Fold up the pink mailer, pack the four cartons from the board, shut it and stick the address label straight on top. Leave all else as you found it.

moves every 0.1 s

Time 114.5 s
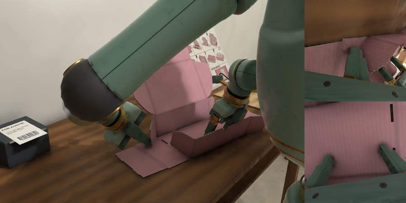C523 R551610458475593526574501568090e634570433 L502611444557573539556431546000e481540356

L505500501498500501500
L505500501499500501500
L506500501499500502500
L506500501
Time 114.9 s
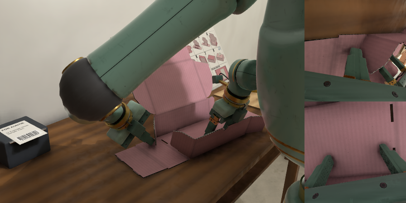C523 R551610458475593526574501568090e634570433 L504611444555575537558434547000e480539356

L505500501499500501500
L505500501498500501500
L505500501498500502500
L505500502498501502500
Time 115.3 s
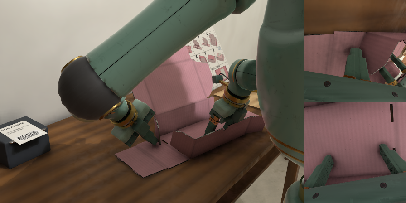C523 R551610458475593526574501568090e634570433 L507611444553577536559436549000e480539356

L505500503498501502500
L504500503498500502500
L504500503
L504500503499500501500
